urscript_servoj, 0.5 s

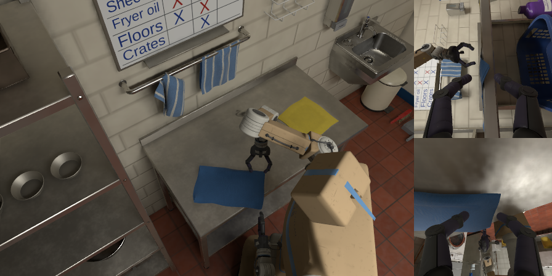R joints 114 -1 124 128 70 14 -34, 247 -324 928, -6 42 -91, -99 -12 1, 52, tips 0 -35 146, 0 34 147. L joints 12 22 -77 96 -2 14 15, 207 -109 877, 19 -98 0, 0 0 -100, 42, tips 0 29 146, 0 -29 147. Torso joints 525. Camera 298 440 2299, 14 -55 -83, -98 -20 -3
servoj([1.9840, -0.0219, 2.1642, 2.2377, 1.2285, 0.2480, -0.5950]) # right
rq_move(150) # right
set_thumb([0.000, -0.035, 0.146]) # right
set_index([0.000, 0.034, 0.147]) # right
servoj([0.2057, 0.3916, -1.3405, 1.6788, -0.0296, 0.2408, 0.2603]) # left
rq_move(171) # left
set_thumb([0.000, 0.029, 0.146]) # left
set_index([0.000, -0.029, 0.147]) # left
set_torso([0.525])

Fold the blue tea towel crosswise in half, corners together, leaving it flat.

servoj([1.9670, -0.0251, 2.1770, 2.2404, 1.2259, 0.2208, -0.6086]) # right
rq_move(183) # right
set_thumb([0.000, -0.029, 0.145]) # right
set_index([0.000, 0.026, 0.146]) # right
servoj([0.2315, 0.2658, -1.3413, 1.5706, -0.0381, 0.2207, 0.2561]) # left
set_thumb([0.000, 0.028, 0.146]) # left
